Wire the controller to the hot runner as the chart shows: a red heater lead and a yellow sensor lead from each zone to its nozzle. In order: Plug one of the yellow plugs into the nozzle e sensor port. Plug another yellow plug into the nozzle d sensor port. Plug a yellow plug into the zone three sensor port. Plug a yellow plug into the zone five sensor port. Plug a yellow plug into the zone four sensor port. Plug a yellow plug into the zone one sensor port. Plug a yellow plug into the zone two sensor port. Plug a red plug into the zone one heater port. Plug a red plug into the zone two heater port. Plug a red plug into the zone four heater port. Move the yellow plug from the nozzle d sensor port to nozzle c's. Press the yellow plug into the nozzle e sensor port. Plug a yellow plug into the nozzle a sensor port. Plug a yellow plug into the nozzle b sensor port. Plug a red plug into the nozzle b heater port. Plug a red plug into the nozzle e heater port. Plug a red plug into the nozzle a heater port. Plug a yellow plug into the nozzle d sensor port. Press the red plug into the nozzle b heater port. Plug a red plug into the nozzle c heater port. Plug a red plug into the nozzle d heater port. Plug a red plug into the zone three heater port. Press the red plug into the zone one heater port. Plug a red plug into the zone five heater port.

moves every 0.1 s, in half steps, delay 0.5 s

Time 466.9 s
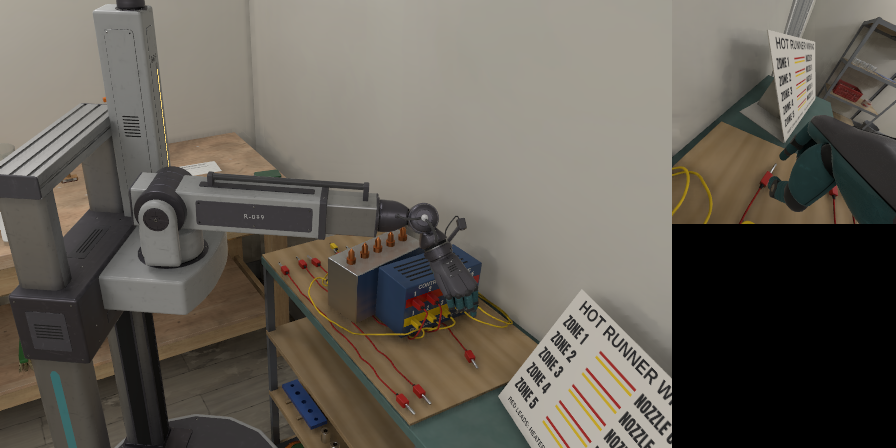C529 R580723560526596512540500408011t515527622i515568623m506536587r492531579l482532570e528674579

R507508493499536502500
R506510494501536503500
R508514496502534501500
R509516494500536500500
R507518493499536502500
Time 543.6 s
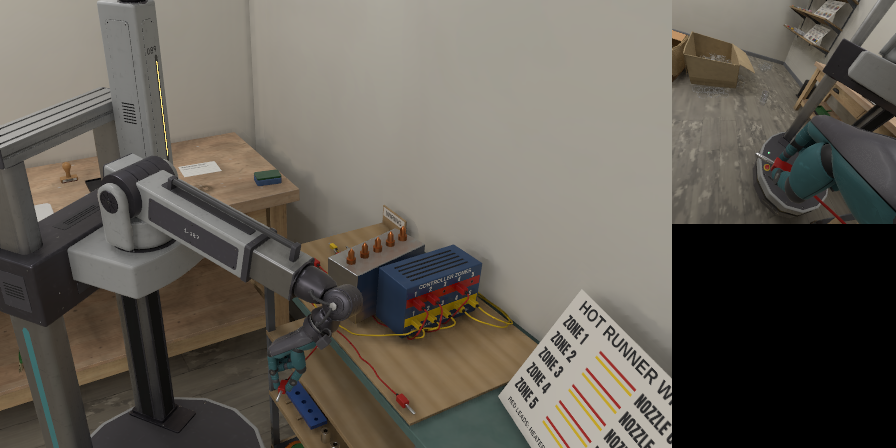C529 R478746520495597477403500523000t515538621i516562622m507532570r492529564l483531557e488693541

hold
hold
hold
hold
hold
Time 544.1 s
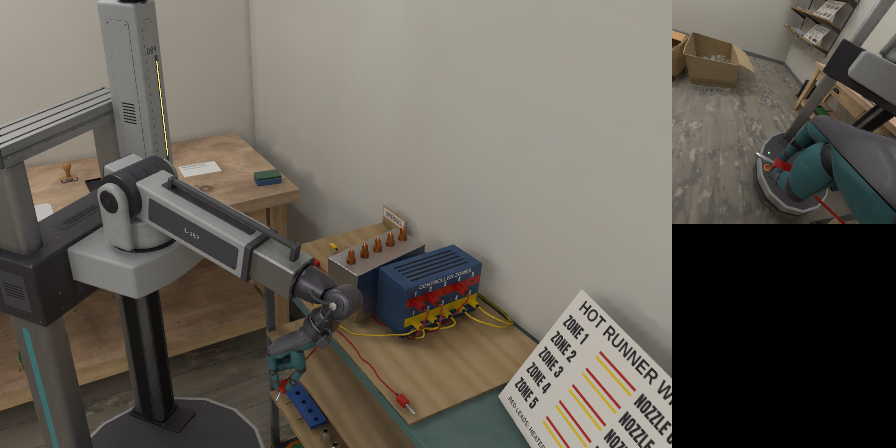C529 R478746520495597477403500523000t515538621i516562622m507532570r492529564l483531557e488693541

hold
hold
hold
hold
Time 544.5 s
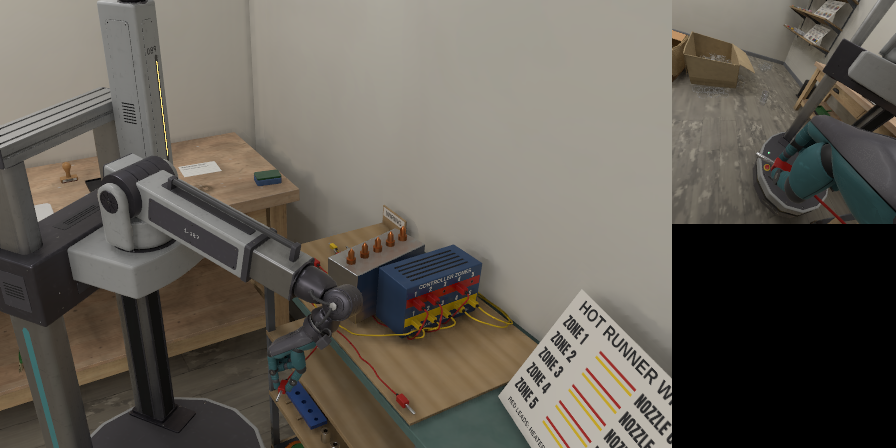C529 R478746520495597477403500523000t516538621i516562622m507532570r492529564l483531557e488693541

hold
hold
hold
hold
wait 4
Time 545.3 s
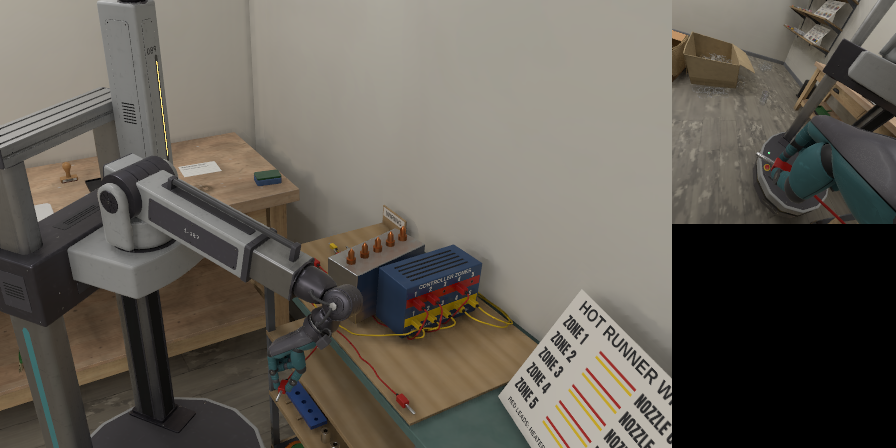C529 R478746520495597477403500523000t516538621i516562622m507532570r492529564l483531557e488693541

hold
hold
hold
hold
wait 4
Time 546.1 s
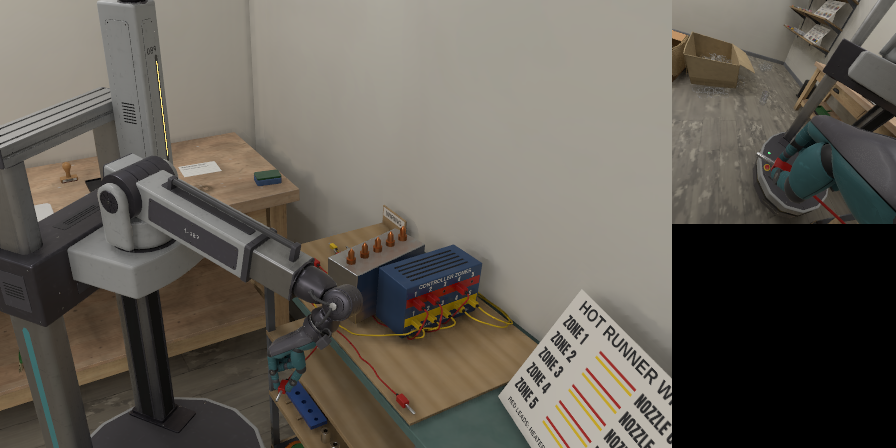C529 R478746520495597477403500523000t516538621i516562622m507532570r492529564l483531557e488693541

hold
hold
hold
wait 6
R521494487500496500500
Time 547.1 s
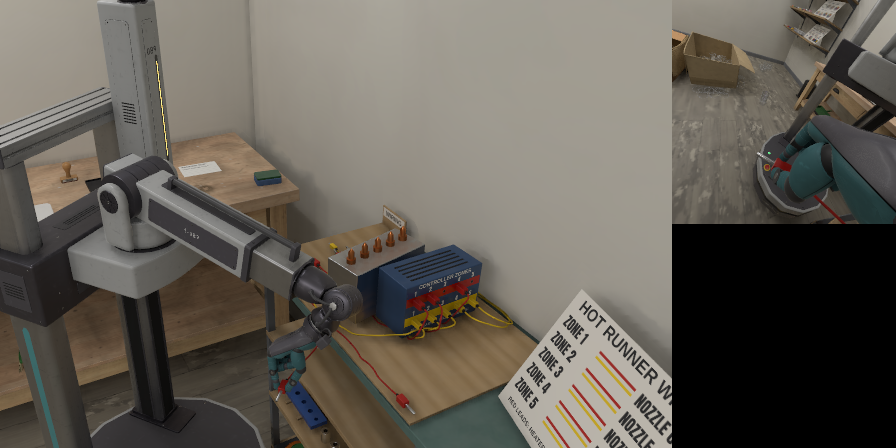C529 R478746520495597477403500523000t517538621i516562622m507532570r492529564l483531557e488693541

R543492483500492500500
R564490481499488502500
R578488481499484502500
R585488485500480500500
R587490489501478498500t504536478
R587490493498474499500
R587490496498472499500
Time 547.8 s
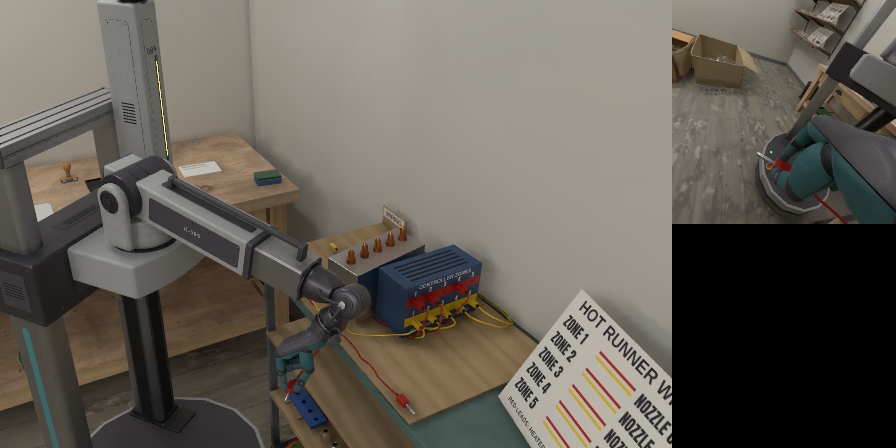C529 R484745518496597477402500519000t517538621i516562622m507532570r492529564l483531557e492692540

R588492502501472498500
R589494505501472498500
R589496512498470499500
R587500518498470499500
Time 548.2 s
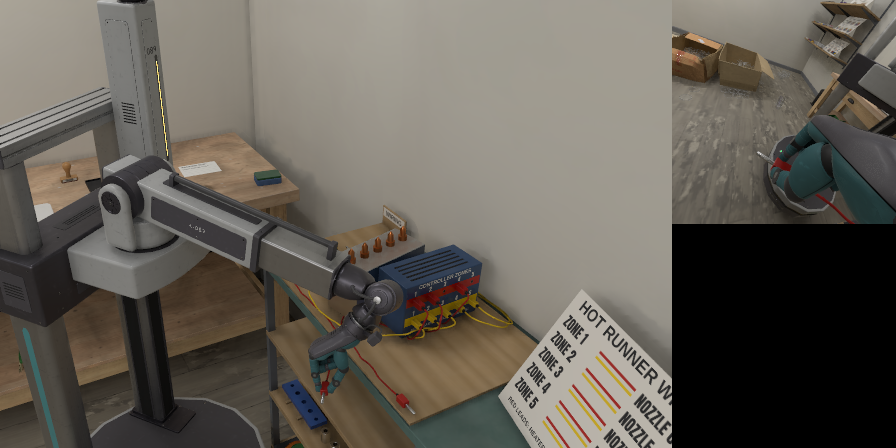C529 R503742516499597477400500505000t517538621i516562622m507532570r492529564l483531557e507691540

R587508525501470498500
R583514527501472498500
R580520525498474499500
R573526521498480499500
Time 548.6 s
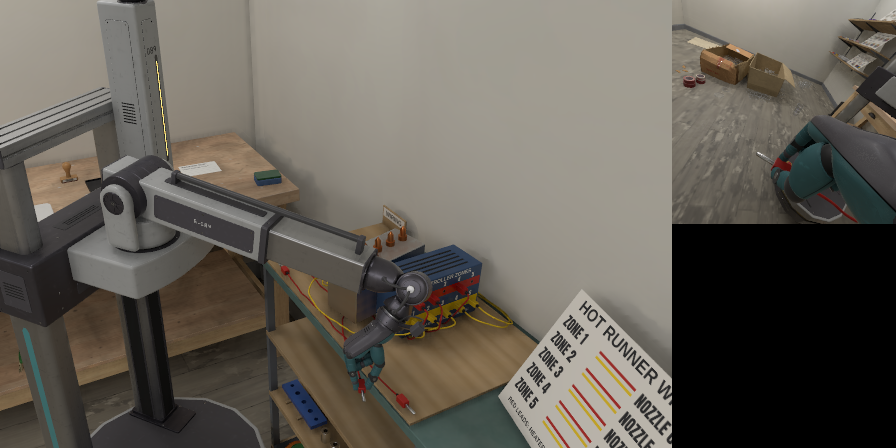C529 R520741516503597477401500486000t517538621i516562622m507532570r492529564l483531557e522690545

R556528514501486498500
R535526505501492498500
R518516502
R506506499
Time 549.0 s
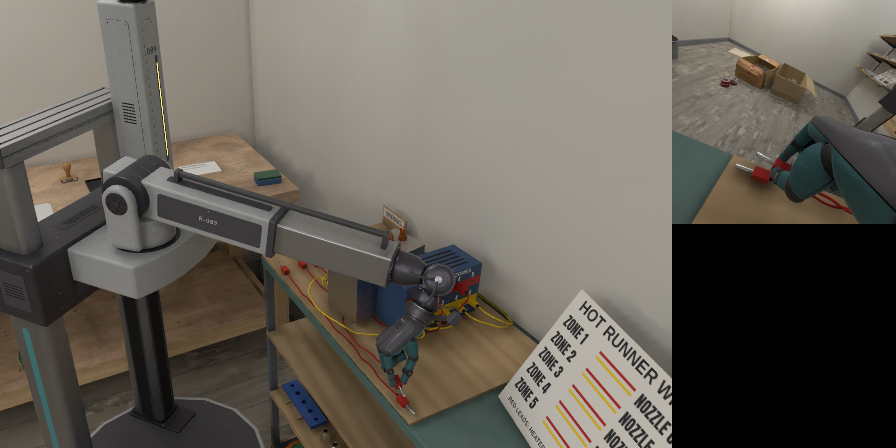C529 R541743522508597478407499462000t517538621i516562622m507532570r492529564l483531557e536691553

hold
hold
hold
hold
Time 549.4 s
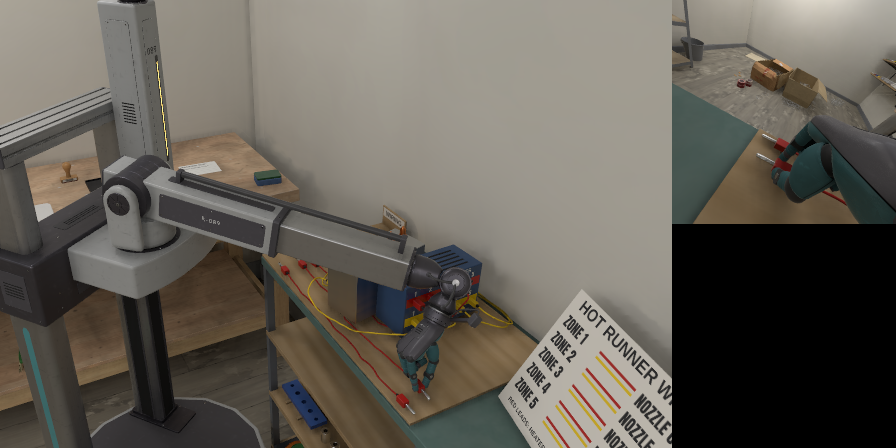C529 R552749525510597479411499454000t515538621i516562622m507532570r492529564l483531557e546696558

hold
hold
hold
hold
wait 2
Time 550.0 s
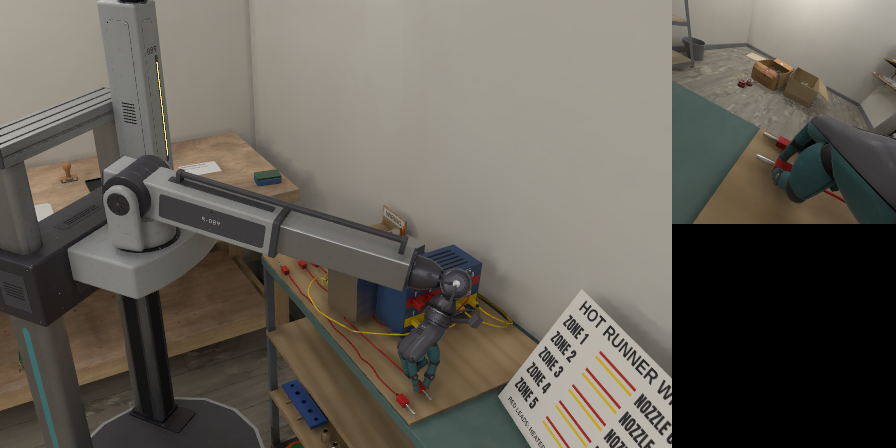C529 R552749525511597479411500454000t515538621i516562622m507532570r492529564l483531557e546697558

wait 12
Rt508536478
R498502499
R498506503
R496510507
R496512507
R497510505t503521490i504475491
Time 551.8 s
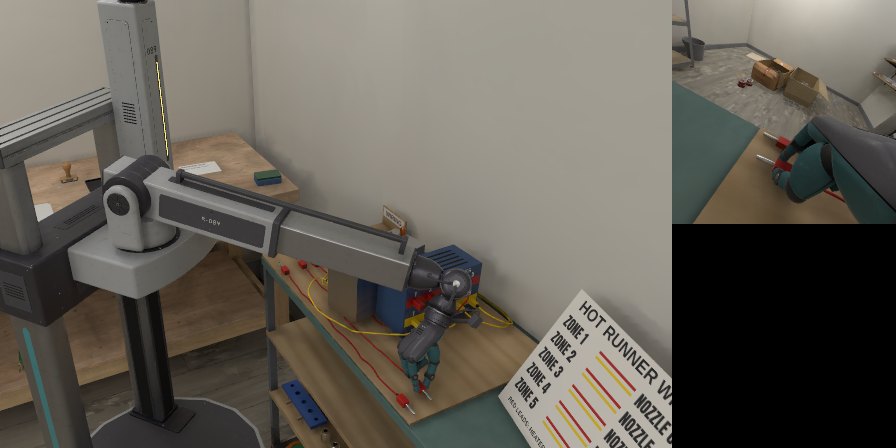C529 R552749525511597479411500454000t515538621i516562622m507532570r492529564l483531557e546697558

Rt500502499i500498499r500500499
R498500499t500499500i499501500r500500499
Ri497501500r499500500
Rt501500500i499500500r499500500
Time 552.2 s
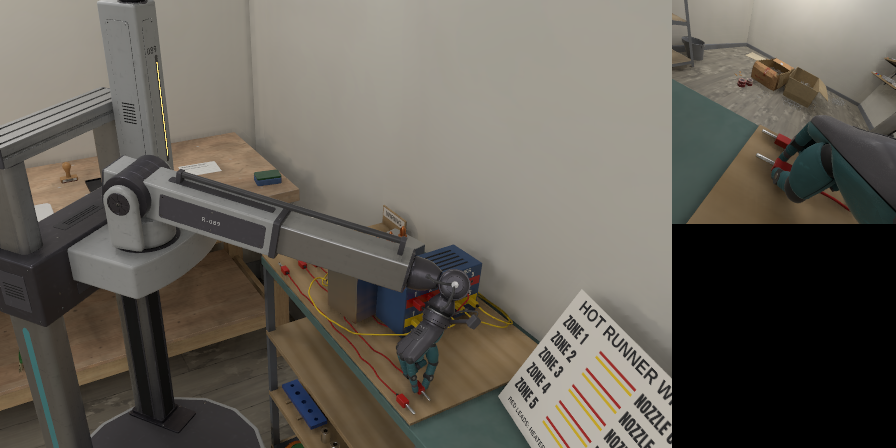C529 R551750526511597479411500454000t516538621i516562622m507532570r492529564l483531557e545698559

Rt500499500i499500500r500500499
Rt500496500i499503500r501500500
Rt500492500i499507500m500502505r500501506l500500506
Rt500491500m500501506r499501507
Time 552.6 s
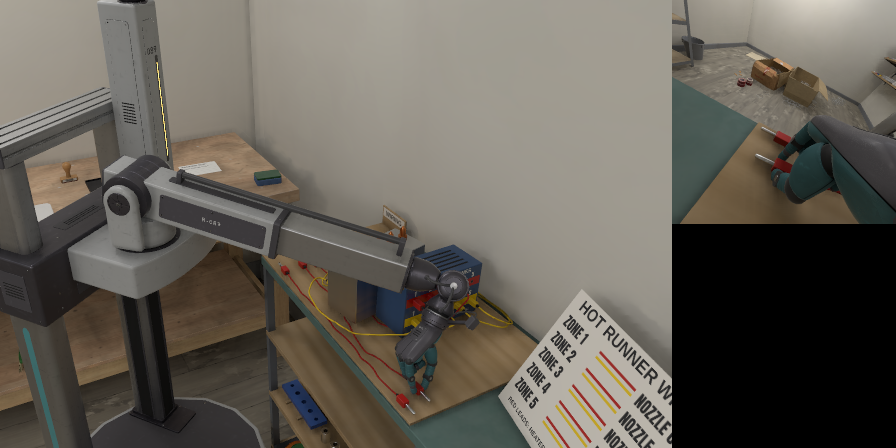C529 R551751527511597479411500454000t515536621i517564622m507532570r492529564l483531557e545699559

Rt500494500m499502511r499501505l500501509
Ri500501500m500501506r499501503l500501505
Ri500499500m500501503r500501503
Ri500498500m500501503r500501503l500501502
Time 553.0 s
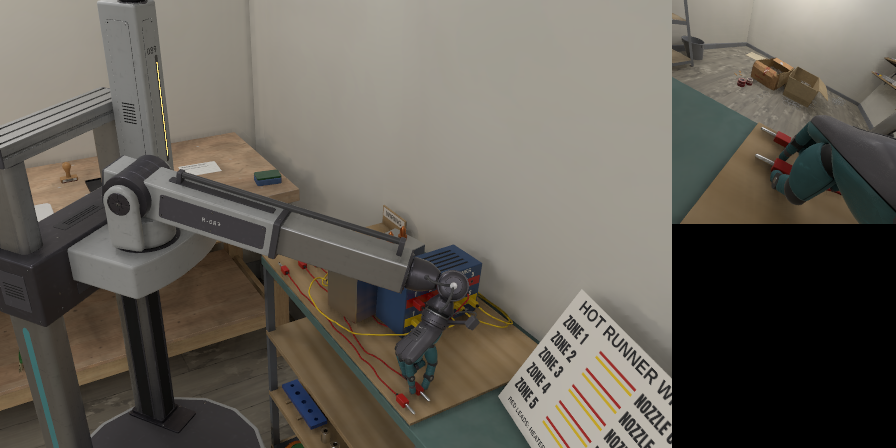C529 R551751527511597479411500454001t515534622i515566623m507532570r493529565l483531557e545699559

Ri500498500r500501503l500501502
Ri500498500r500501503l500501502
Ri500498500m500501503r500500503l500501504
R498500503m500501503
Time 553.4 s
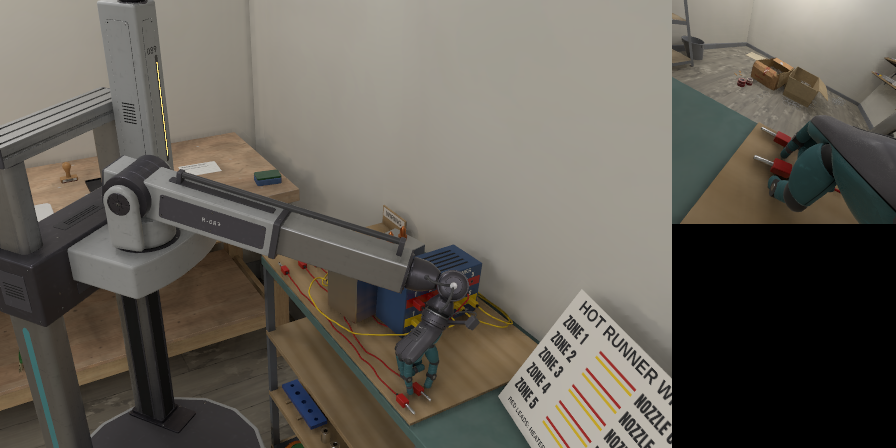C529 R551751527511597479411500454011t515527622i515572623m507534580r492530573l482531565e545699559

R492500512m500501503l500500503
R489500519m499501503
R487500523
R490500518
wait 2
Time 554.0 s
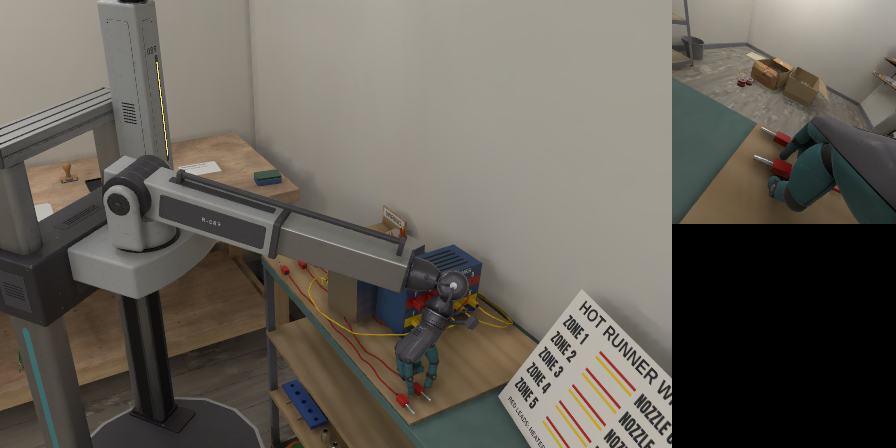C529 R551751527511597479411500454011t515526622i515569623m507535584r492531578l482533569e545699560

hold
R498500499502496501500
R497500498505490503500
R497502498505488503500
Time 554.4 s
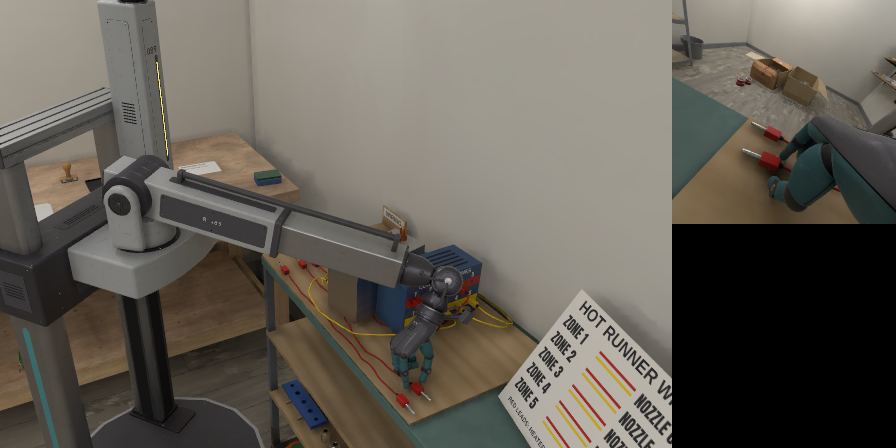C529 R549751531511597479411500454011t515526622i515568623m506536587r492531579l482532570e542699564

R498502499506490502500
R499500497506490502500
R498500496505490503500
hold
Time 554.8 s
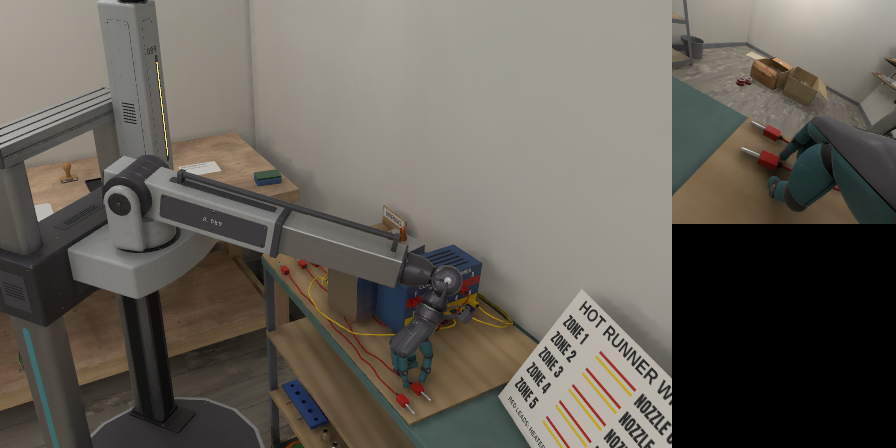C529 R548751532511597479412500453011t515526622i515568623m506536587r492531579l482532570e542699564

R499500497500498500500
hold
hold
Rt500501500i500501500
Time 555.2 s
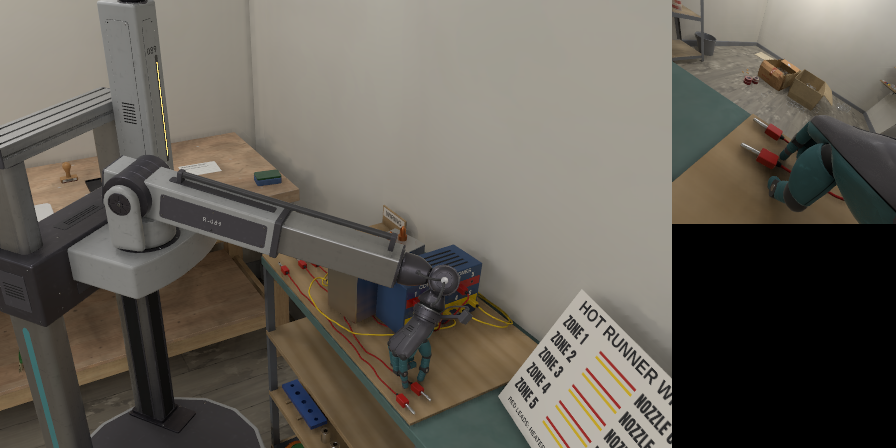C529 R548752532510598485416500445011t515526622i515568623m506536587r492531579l482532570e540698563

Rt500504500i500498500
hold
Rt500504500
Rt499503501i500497500
Rt499503501i500497500
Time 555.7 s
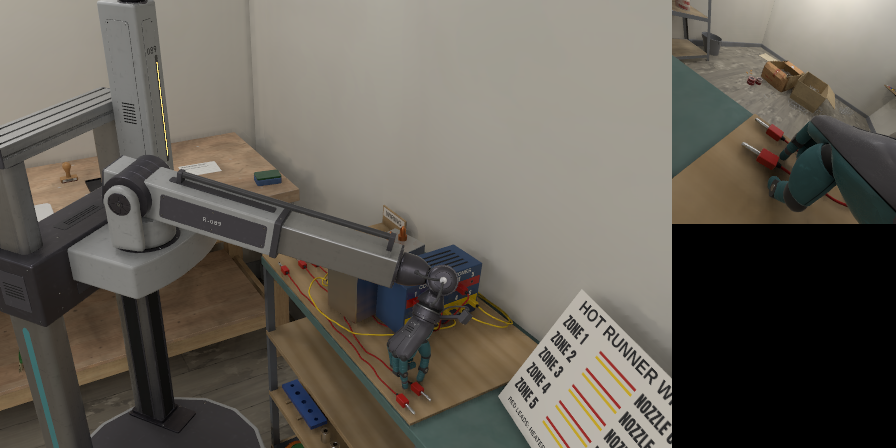C529 R548752532510598486418500443011t515526622i515568623m506536587r492531579l482532570e540698563

Rt499504500i500497500
Rt500505500i500496500
Rt501505499i501495499
Ri501495499
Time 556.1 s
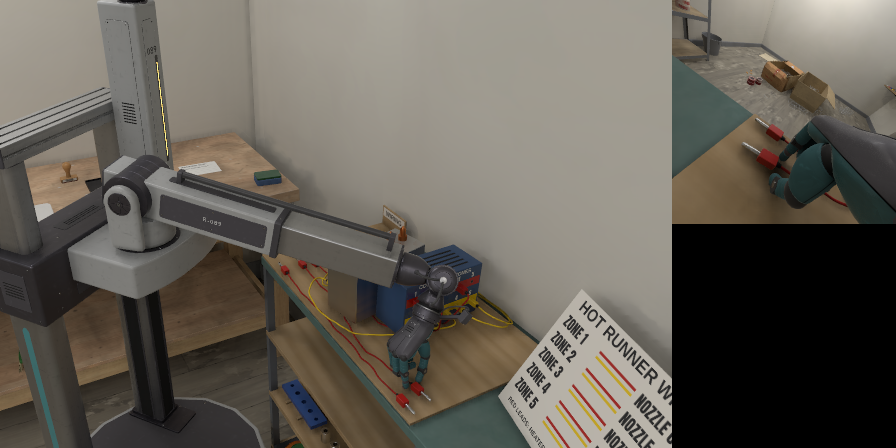C529 R548752532510598486418500443006t516531622i515567623m506536587r492531579l482532570e540698563

Rt500504500
Ri500503500
Rt500503500i499504501
Rt500505500i499505501
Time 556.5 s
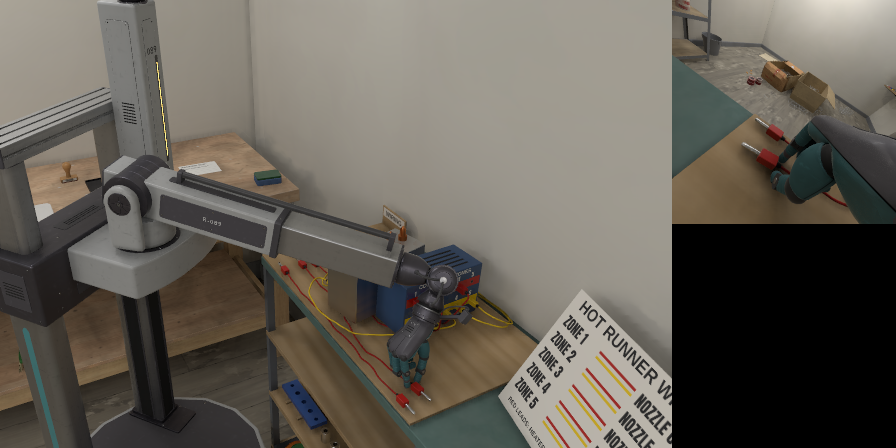C529 R548752532510598486418500443000t515534622i516563622m506536587r492531579l482532570e540698563

Ri499503501
Ri500499500
Ri501496499
Ri501495499
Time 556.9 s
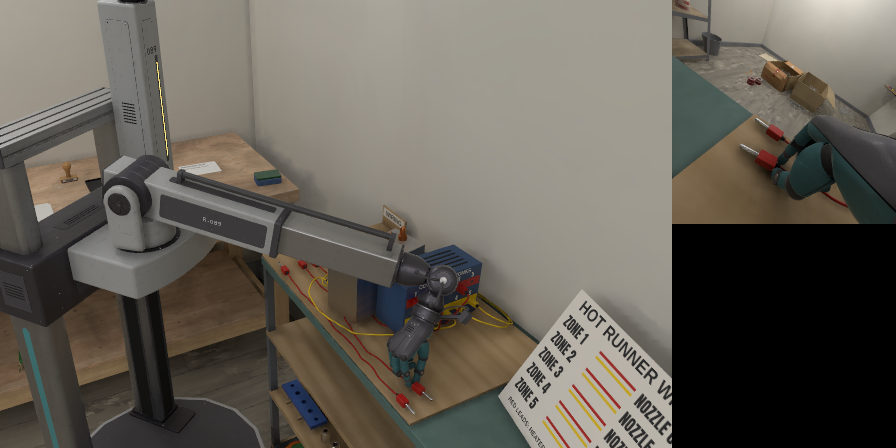C529 R548752532510598486418500443000t515539622i516560622m506536587r492531579l482532570e540698563

hold
Ri499503501
Ri499504501
hold
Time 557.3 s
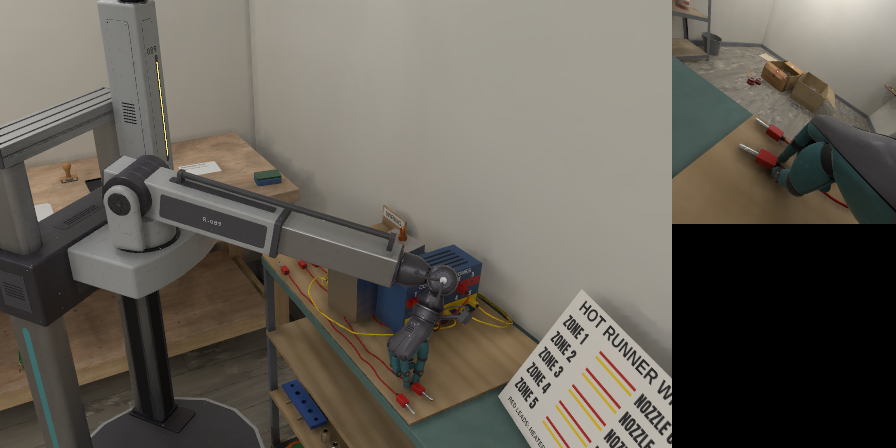C529 R548752532510598486418500443000t515540623i516563622m506537588r492531579l482532570e540698563

Ri500498500
Rt500502499i501496499
Ri501495499
hold
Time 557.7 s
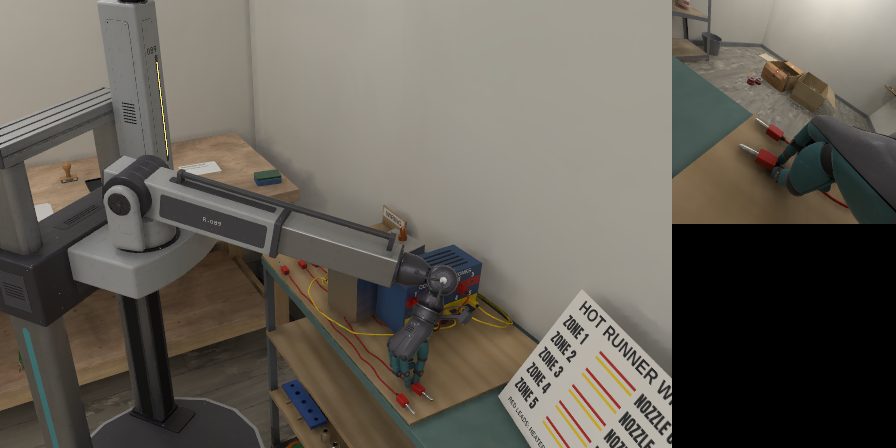C529 R548752532510598486418500443000t515540623i516562622m506537588r492531579l482532570e540698563

Ri499504501
Rt499501499i499504501
Rt500510496i500499500m501499499r500500498
Rt503528486i504477492m501498496r500499496l501499497
Rt499501500i500499500m500499500r500500499l500500501
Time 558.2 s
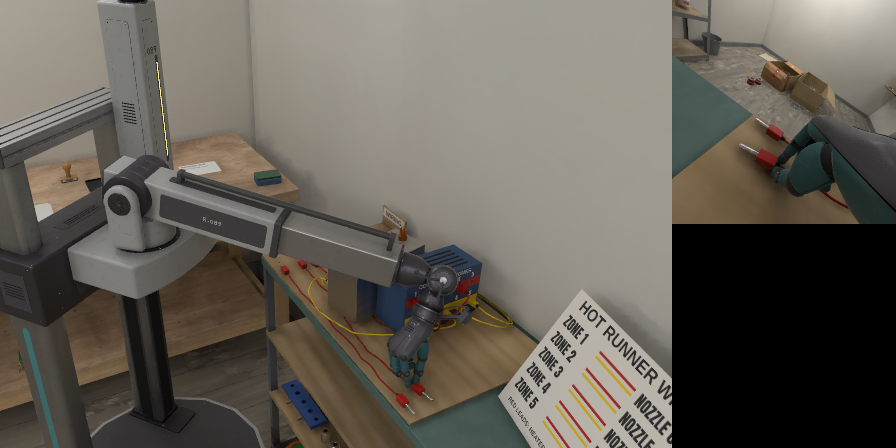C529 R548752532510598486418500443000t516540623i516560622m506537587r492531579l482532570e540698563

Rt500507497i502491498m500499499l501500500
Rt502523487i504475490m500498496r500500497l501500498
R499496497t505538474i508460478r500499496l501499496
R499492497r500499496l501499496
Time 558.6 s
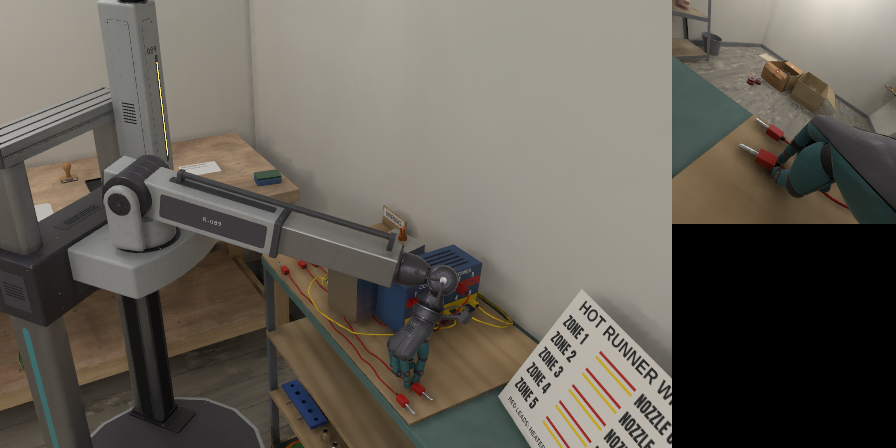C529 R548752532510598486418500443000t516541622i516563622m506537587r492531579l482532570e540698563

R499490494500504500500t504533480i506467483m501498496r500499496l501499496
R500490493500506500500t503528484i505472487r500499496l501500496
Rt502524488i504477491m500498496r500499496
R502498497500502500500t501518492i503483494m500498496r500499496
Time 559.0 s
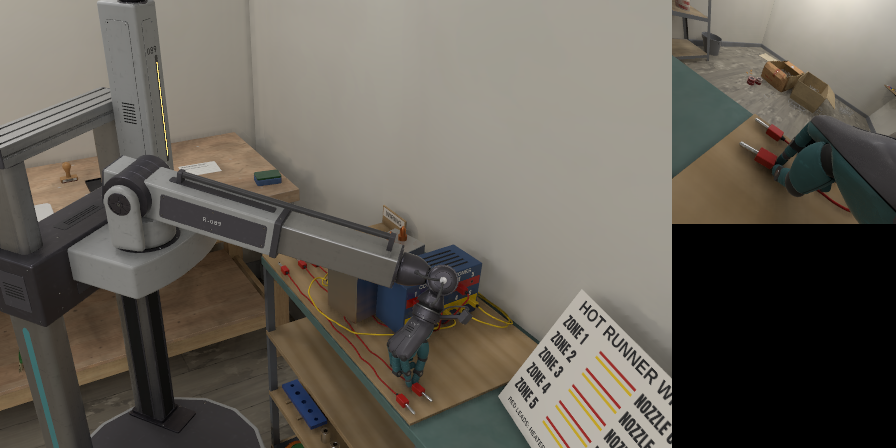C529 R548752532510598486418500443000t517543621i517558622m506537586r492531577l482532569e540698563

Rt500513495i502488496r500500497
Rt500509497i501493498r500501500l500500502
Rt500509497r499501502l500501504
R501500496t500508497m501498498
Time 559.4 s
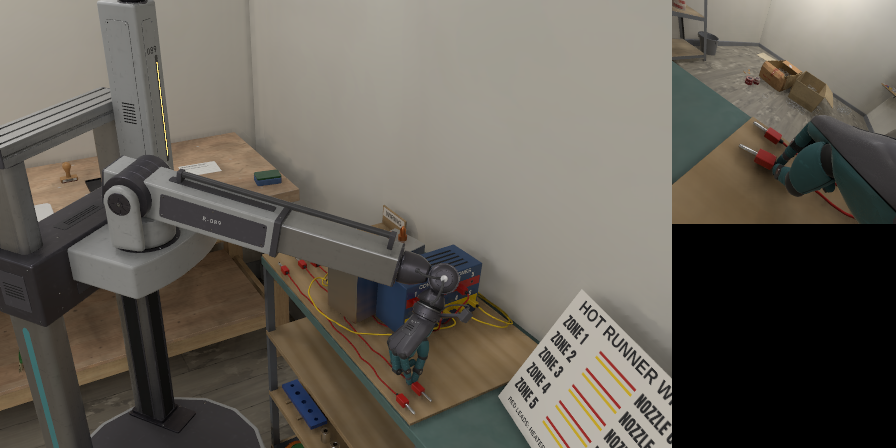C529 R548750531510598485416500445000t516544621i516557621m506537584r492530572l483531563e540697563

R502500494t500509496i501495498
R500500500t500511496i501493498
Rt500512495i501492497
Rt500513495i501491497m500498497
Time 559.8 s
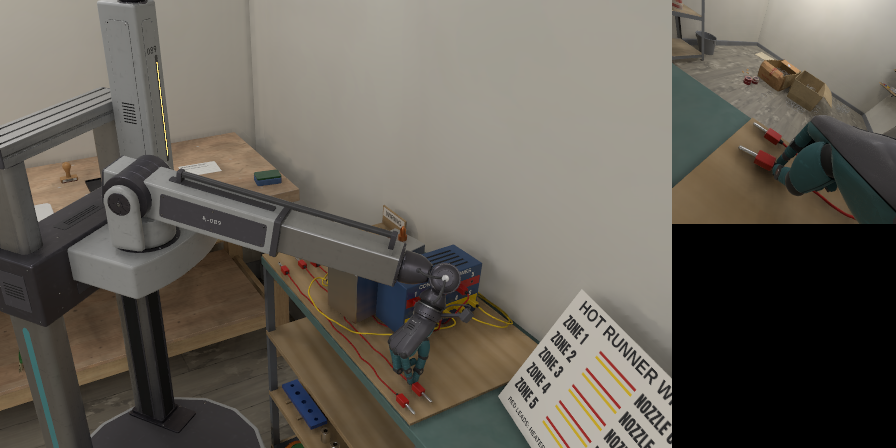C529 R548749531509598485416500446000t516545621i517554620m506536583r492529570l483531562e541697562

Rt500514494i502490496
Rt500515493i502489496r500499498l501500500
R498496499t500516492i502488495
R497482501t501517492i502487495
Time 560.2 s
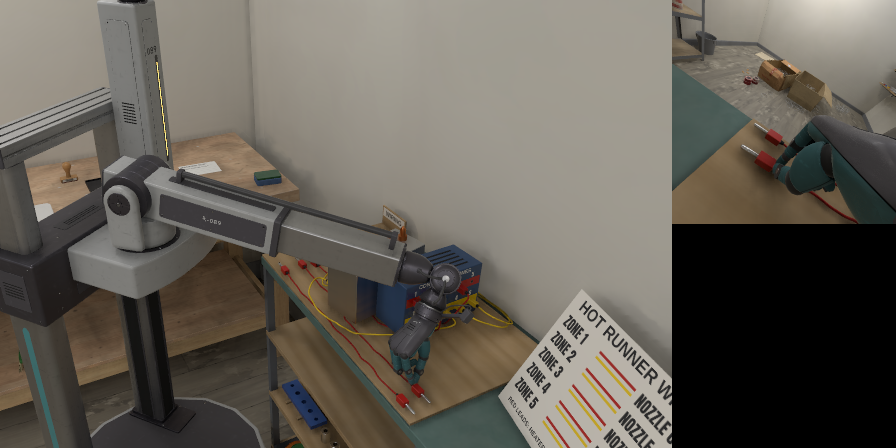C529 R548749531509598485416500446000t517545621i517554620m506536583r491530573l483531565e541697562

R496468502t501518491i503485494m501498496r500500498l501500500
R496466502t501519491r500500498
R496472502t501520490i503483493r500500497l501500500
R499484502t501521489i503482492l501500500
Rt502522488i504481491r500500497l501500499
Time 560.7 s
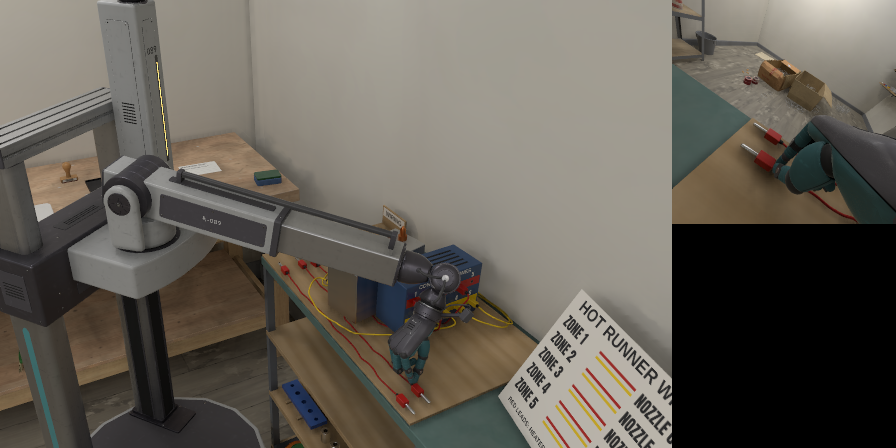C529 R548749531509598485416500446000t517545621i517553620m506536583r491530572l483531564e541696562

Rt502523487i503479490
Rt502525487i503479490m500498496r500500497
Rt501521489i503482492m500499497
Rt500514493i501492497r500500498
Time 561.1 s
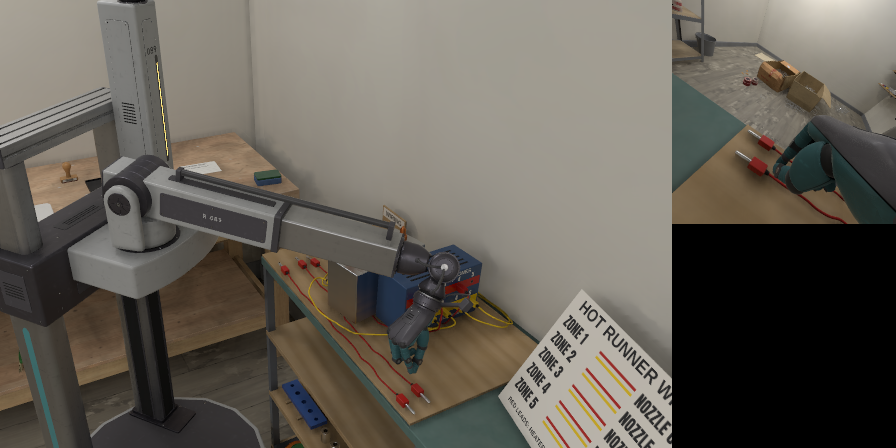C529 R547742532510598485416500446000t517545621i517553620m506536583r492530571l483531563e540690563

Rt499490502i498518503m500499499r500500501l500500501
Rt499468504i497538502m500499501r500501503l500500502
Rt498453503i498548498m500500502r500500505
Rt500462501m500500505r499500506l500500506
Rt500474497r499501506l499502508
Rt500485497i500506498
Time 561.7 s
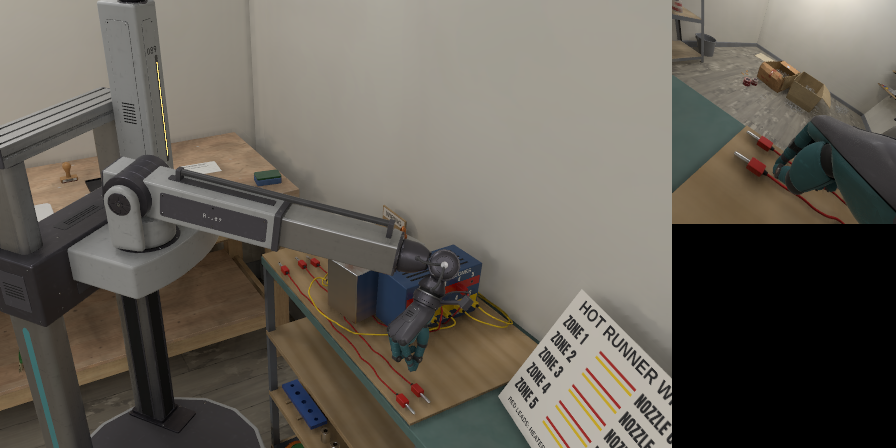C529 R547742532509598485416500446000t516545622i518552620m506537582r492530569l483531562e540690563

Rl500501502
Rt499498499i500498501l500500501
Rt500505499i500494502
Rt500509500i500491503
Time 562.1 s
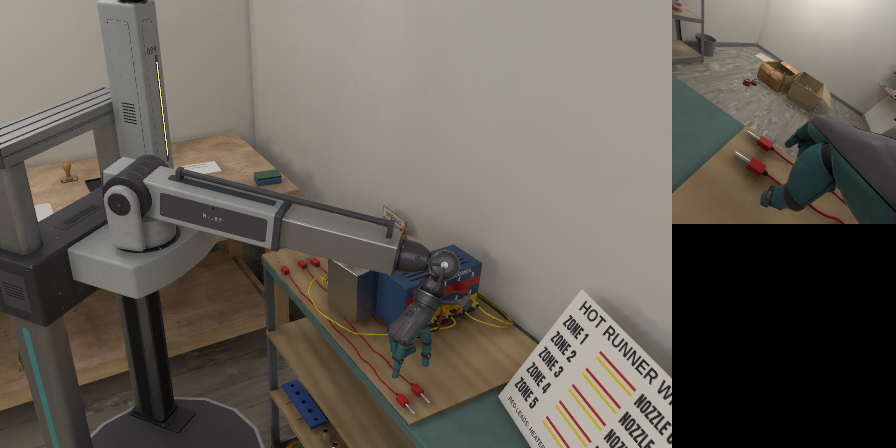C529 R547742532509598485416500446047t515505625i515598620m506536585r492530574l483531564e540690563

Rt500510499i500490502
Rt500509498i500490498
Rt500510492i500490492
Rt500511488i500490487
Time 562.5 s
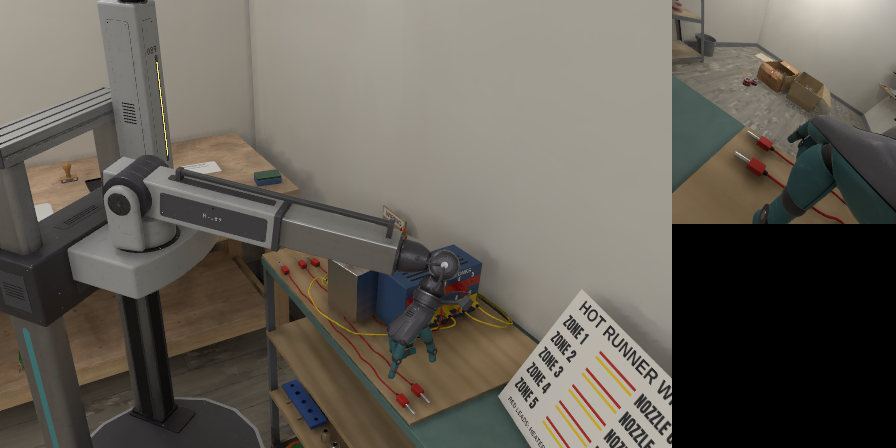C529 R547742532509598485416500446064t515491623i515603619m506536587r491531579l482532570e540690563

Rt500509487i501490486
Rt501509491i501490491
Rt502509494i502490496
Rt502510496i502490499
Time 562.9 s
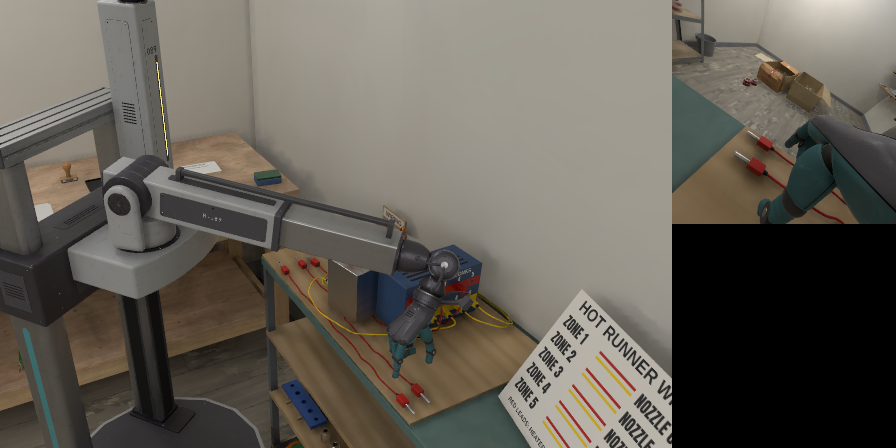C529 R547742532509598485416500446046t515502622i515591621m506536587r491531579l482532570e540690563

Rt501511497i501490499
Rt501510499i501495500
Rt500503499i500496499
Ri500498500
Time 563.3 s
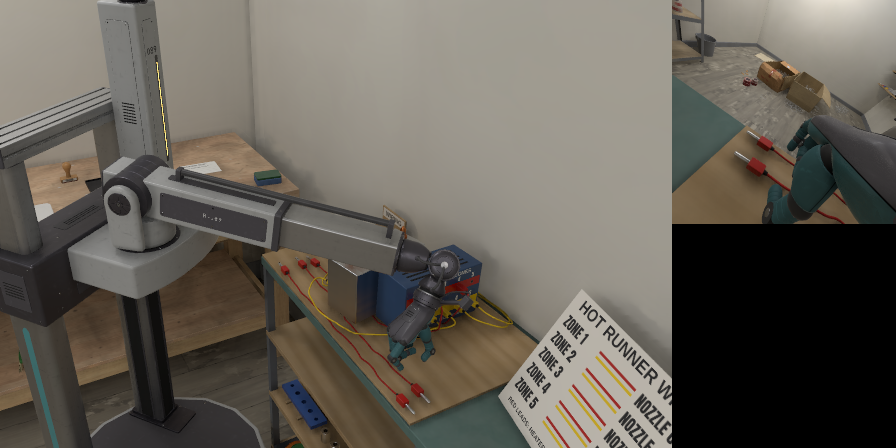C529 R547742532509598485416500446027t515515608i516578606m506536587r491531579l482532570e540690563

Rt500500499
Rt500502500
Rt500499500i500498499r500500499
Rt500505499i501493497m500500497r500499497l501500499
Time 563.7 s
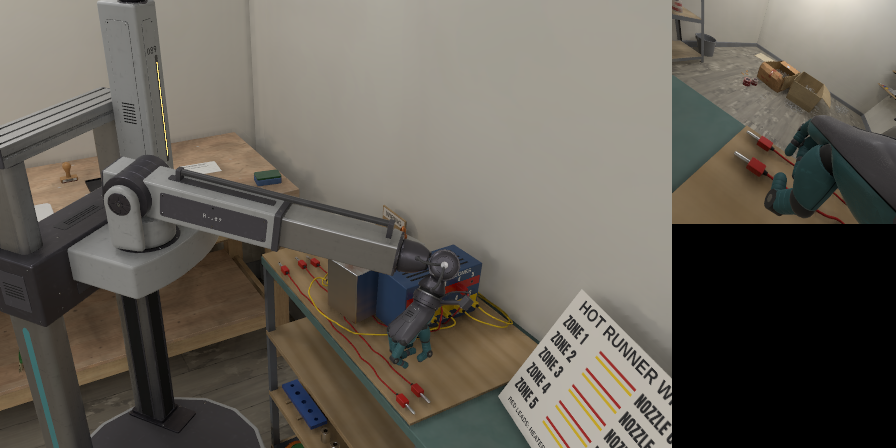C529 R547742532509598485416500446009t517527604i518567605m506536587r491531579l482532570e540690563

Rt500501500i500499500m500501500r500500499l500501501
Rt500503499i500498499m500500499r500500499l501500500
Rt500500501i499504501m500500501r500501500l500501501
Rm500500501
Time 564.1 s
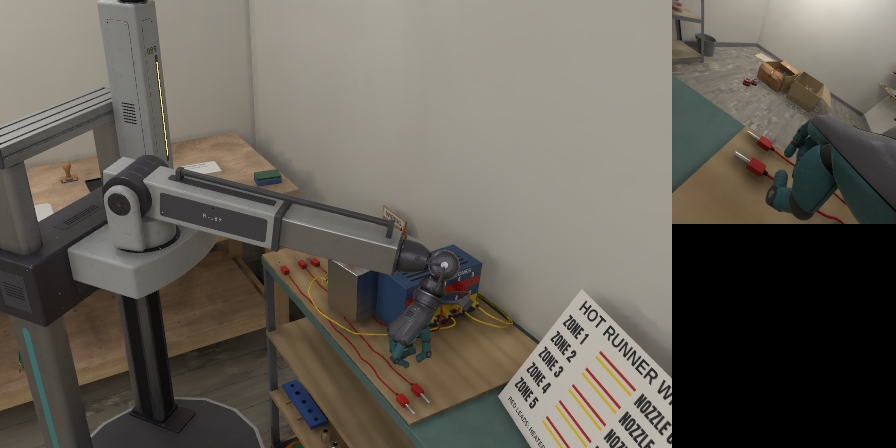C529 R547742532509598485416500446007t517529603i518565605m506536587r491531579l482532570e540690563

hold
Rr500499500
hold
hold
R501510496505502503500
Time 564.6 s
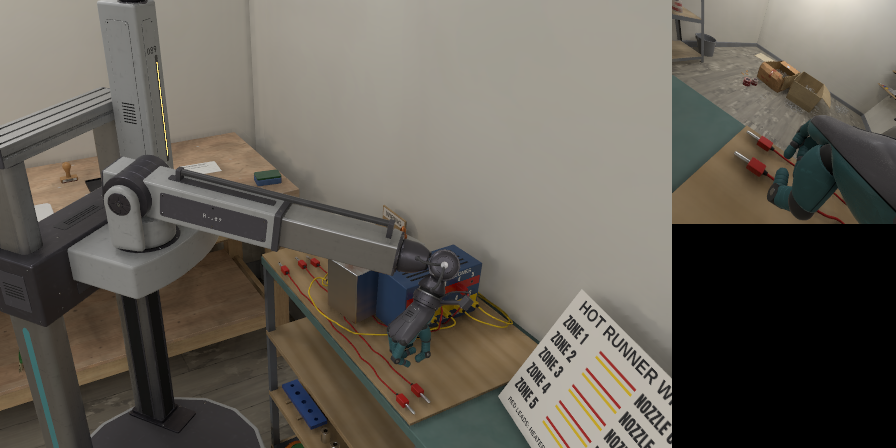C529 R547742532509598485416500446003t517532603i518562604m506536586r491531578l482532570e540690563

R502520494508502506500r500500499
R503528492514504507500
R504532491518506510500
R503536492515504510500
R501538496512504508500
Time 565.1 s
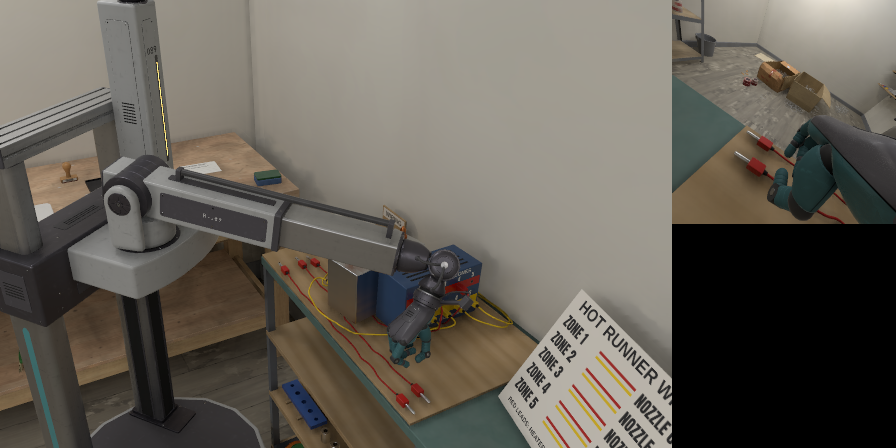C529 R547742532509598485416500446004t517531604i518565604m506536587r491531579l482533570e540690563

R499530497508502503500
R501518496
R499508497
hold
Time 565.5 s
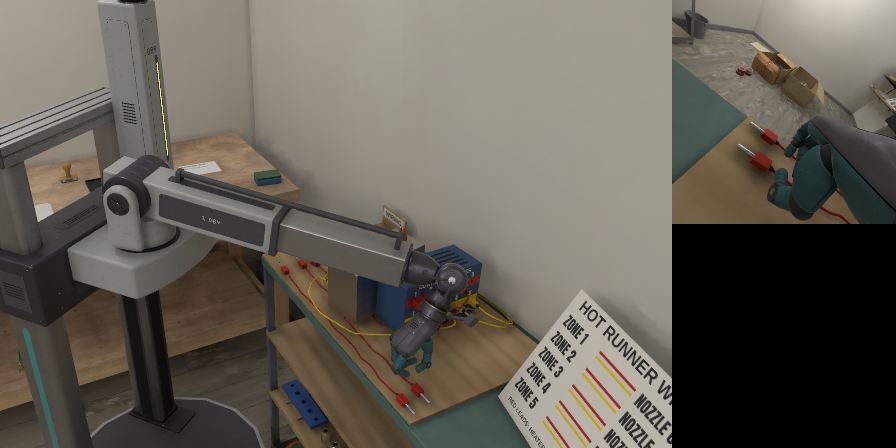C529 R547749531502600496414500449004t517531604i518565604m506536587r491531578l482533570e544694558

hold
R501502498
R501504498
R500504500
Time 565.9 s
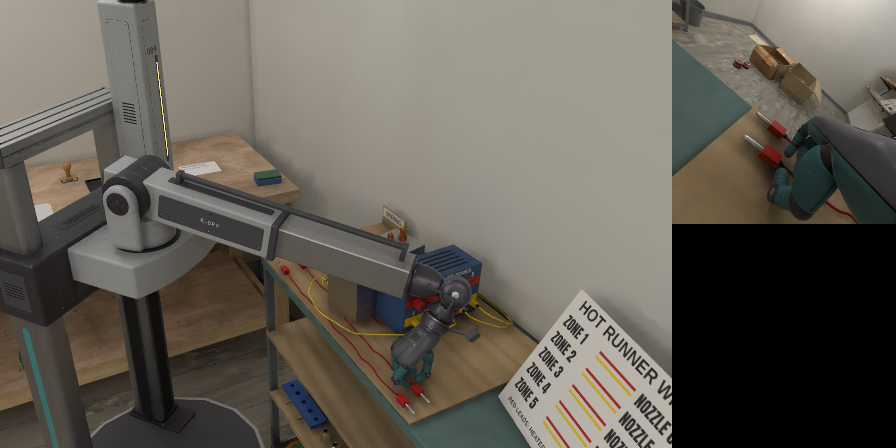C529 R547754531500600500414500450004t517531604i518565604m506536587r491531578l482533570e546699555

R500504500
R501506498
R499506497
R499504497
R498504499
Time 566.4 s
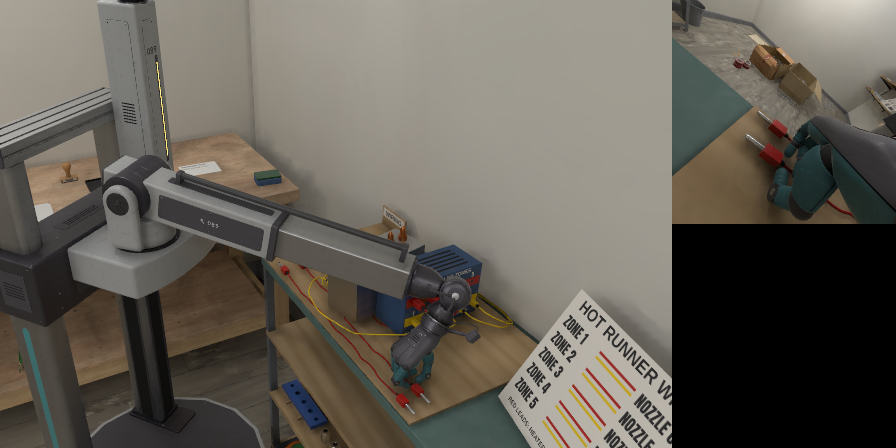C529 R547755531500600500414500450004t517531604i518565604m506536587r491531578l482533570e546700555

R500506500
R501506498
R501500498i500500501
hold
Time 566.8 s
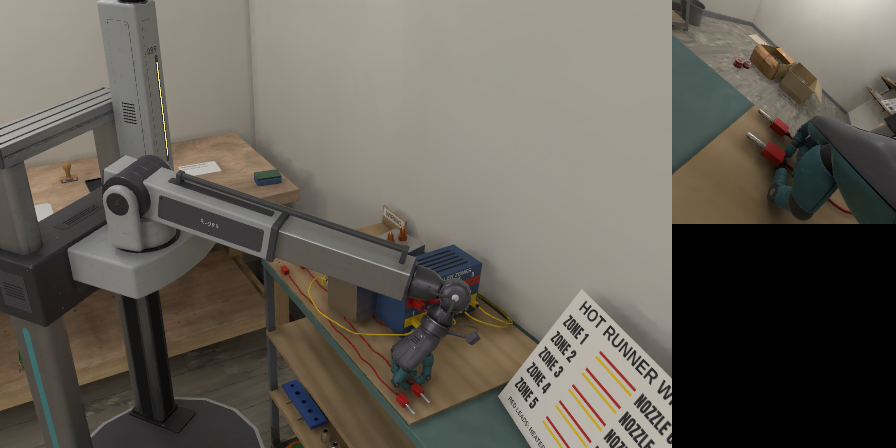C529 R547756531500600500414500450004t517531604i518565604m506536587r491531578l482533570e546701555

hold
Ri500500501
hold
hold
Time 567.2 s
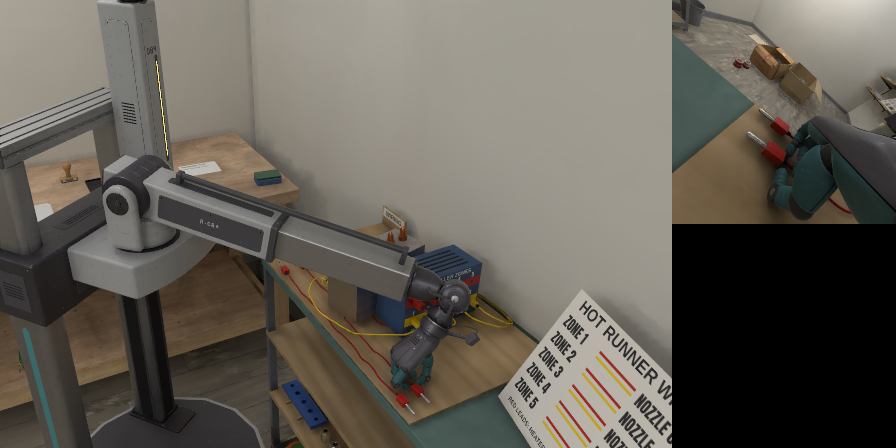C529 R547757531500600500414500450004t517531604i518564604m506536587r491531578l482533570e546702555

hold
R500502500
Rt500501500i500498500
R500500500t500505500i500495499
hold
Ri501495499
R498500499t500502500i501495499
Ri501495499
Rt500502500i500495499
Rt500503500i500498500
